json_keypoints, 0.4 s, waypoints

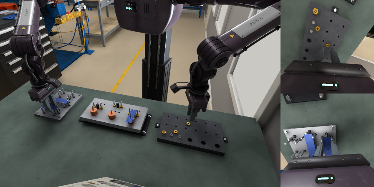R 517 -235 50, 0 0 -100, 97 23 0, 24. L 297 336 78, 0 0 -100, -86 -50 0, 24. Base. Camera 824 395 571, -69 -38 -61, -49 87 0
{"right": {"points": [517.0, -235.9, 170.3, 495.8, -240.6, 50.2, 538.5, -230.3, 50.3]}, "left": {"points": [297.7, 336.4, 197.6, 278.7, 325.3, 77.6, 316.3, 347.3, 77.5]}, "base": [0.0, 0.0, 0.000]}

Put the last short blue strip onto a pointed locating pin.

{"right": {"points": [513.3, -229.4, 214.9, 503.9, -232.4, 94.9, 522.7, -225.7, 94.9]}, "left": {"points": [297.6, 336.3, 197.6, 278.6, 325.3, 77.6, 316.2, 347.3, 77.6]}, "base": [-0.1, 0.1, 0.000]}
